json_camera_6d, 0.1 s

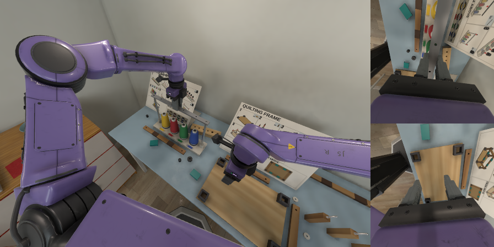R 162 179 450, 0 64 76, 55 -64 54, 58. L -40 -88 636, -1 65 76, 58 -61 53, 21. Base. Camera 1492, 0 -64 -76
{"right": {"position": [0.162, 0.179, 0.450], "rotation": [-0.832, -0.424, 0.357, 0.554, -0.636, 0.536], "gripper": 0.058}, "left": {"position": [-0.040, -0.088, 0.636], "rotation": [-0.813, -0.446, 0.374, 0.582, -0.614, 0.533], "gripper": 0.021}, "base": [0.000, 0.000, 0.000]}

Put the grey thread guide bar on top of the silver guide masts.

{"right": {"position": [0.162, 0.180, 0.450], "rotation": [-0.832, -0.424, 0.357, 0.554, -0.636, 0.536], "gripper": 0.058}, "left": {"position": [-0.040, -0.087, 0.638], "rotation": [-0.813, -0.445, 0.374, 0.582, -0.615, 0.533], "gripper": 0.000}, "base": [0.000, 0.000, 0.000]}
